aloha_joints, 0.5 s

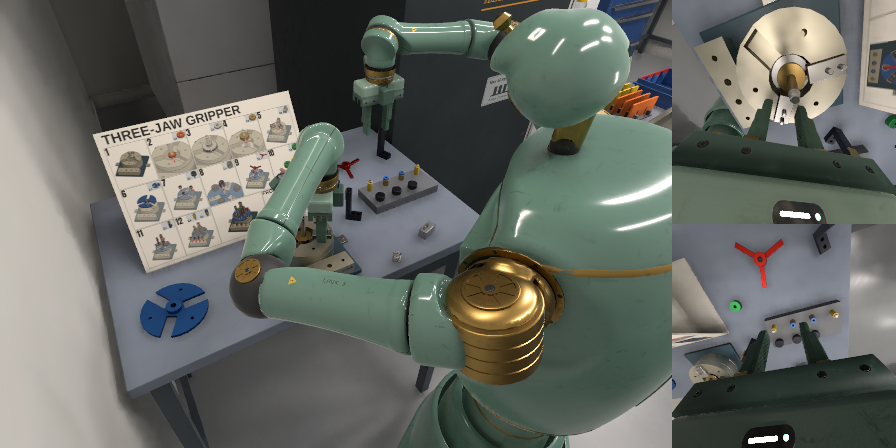R joints 119 48 -98 97 -115 115 39, 520 -259 173, 0 0 -100, -48 -88 0, 43. L joints 85 16 -72 98 127 -135 -19, 473 38 76, 0 1 -100, 55 -83 -1, 32. Torso joints 261. Base. Camera 77 567 685, 42 -62 -67, -83 -56 0
[1.485, 0.285, -1.249, 1.716, 2.209, -2.352, -0.324, 0.29, 2.076, 0.841, -1.716, 1.693, -2.014, 2.002, 0.684, 0.39, 0.261, 0.000, 0.000, 0.000]

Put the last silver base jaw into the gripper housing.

[1.624, 0.246, -1.303, 1.723, 2.325, -2.315, -0.186, 0.29, 2.076, 0.842, -1.716, 1.693, -2.013, 2.002, 0.683, 0.39, 0.261, 0.000, 0.000, 0.000]
